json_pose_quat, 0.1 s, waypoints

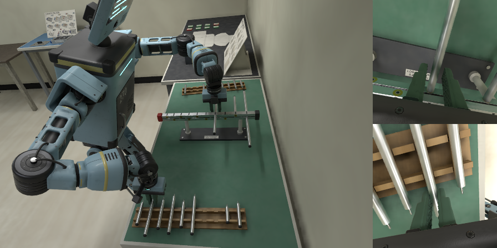R 288 -443 26, -9 0 -100, -100 -3 9, 10. L 519 8 112, 1 0 -100, 100 0 1, 24. Base. Camera 581 -953 808, -17 77 -61, 98 12 -12
{"right": {"position": [0.288, -0.443, 0.026], "rotation": [0.032, 0.718, -0.695, -0.032], "gripper": 0.010}, "left": {"position": [0.519, 0.008, 0.112], "rotation": [0.005, 0.707, 0.708, 0.003], "gripper": 0.024}, "base": [0.000, 0.000, 0.000]}

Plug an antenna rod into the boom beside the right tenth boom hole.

{"right": {"position": [0.289, -0.443, 0.041], "rotation": [0.030, 0.715, -0.698, -0.031], "gripper": 0.000}, "left": {"position": [0.519, 0.008, 0.125], "rotation": [0.007, 0.707, 0.707, 0.001]}}
